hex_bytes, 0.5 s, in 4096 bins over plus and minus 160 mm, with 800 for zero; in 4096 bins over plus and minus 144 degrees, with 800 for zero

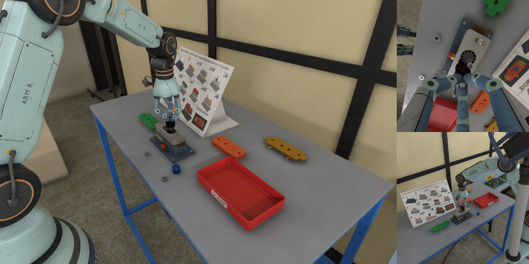R -119 430 789, 0 100 0, 87 0 49, 5, tips 0 -11 146, 9 5 146, -9 5 147. Base. Camera 568, -2 53 85, 100 4 0

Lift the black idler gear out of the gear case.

7FD7FA7B8800800800FFF80080D7FA80080080080D7F97FA800800800
